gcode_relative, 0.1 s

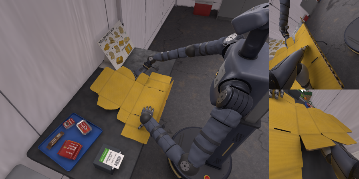R 645 -184 732, 11 16 -98, 55 81 19, 30, tips 55 104 75, 27 144 96, 5 154 101, -18 145 98, -40 122 85. L 452 165 751, 23 1 -97, -1 100 1, 96, tips -12 30 107, 26 -145 95, 2 -154 100, -17 -143 100, -34 -118 92. Base. Camera 260 770 1759, 28 -62 -73, -92 -38 -3

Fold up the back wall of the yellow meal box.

T2 G91 G1 X-0.2 Y-0.2 Z-1.3
T2 M100 (thumb) -4.7 -0.2 -2.2
T2 M100 (index) -0.6 -1.0 -1.4
T2 M100 (middle) -1.4 -0.8 -1.1
